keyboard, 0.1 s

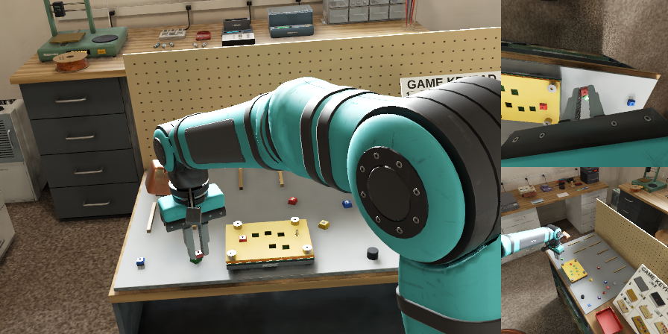R -138 609 784, 0 100 0, -92 0 -39, 14. Base. Camera 1412, -3 49 87, 100 6 0

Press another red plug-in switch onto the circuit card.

> d5 r1 w3 q4 x6
